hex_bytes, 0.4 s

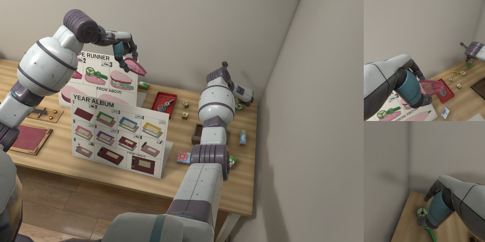R 312 950 864, 12 94 32, 94 0 -35, 32, tips 21 21 153, 21 94 155, 9 54 92. L -199 659 807, 24 97 -9, -36 0 -93, 31, tips 22 -22 153, 22 -91 155, 8 -56 78. Base. Camera 1007, 1 79 61, 100 -1 0

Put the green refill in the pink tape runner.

7F2803823800800800B617FE7EB800802827800800800800800800800800800800DE7800800800800800800800800800800800800
